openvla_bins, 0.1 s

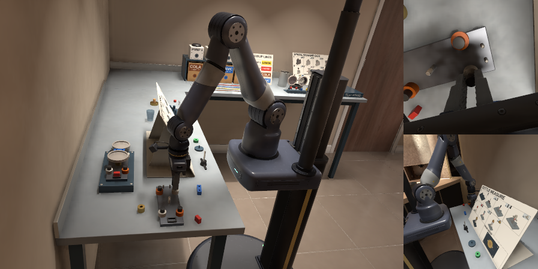R -95 179 1068, -11 90 42, -20 -44 88, 15. Base. Camera 676, 11 -90 -43

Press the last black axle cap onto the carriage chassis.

128 129 129 128 128 128 0 128 128 128
